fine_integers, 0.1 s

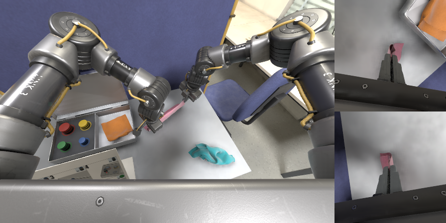R 582 -103 103, 16 14 -98, -73 -65 -21, 3. L 413 85 102, 16 15 -98, 73 65 22, 3. Base. Head 0 56. Camera 122 0 669, 56 0 -83, 0 -100 0
58238,-10286,10321,-26862,12000,-1282,256,41275,8511,10234,12414,27719,3057,257,0,0,0,-19,9805

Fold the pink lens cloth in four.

57033,-11298,8996,-26721,11928,-1456,0,40070,7388,8912,12366,27606,3397,0,-1,0,-1,-21,9806
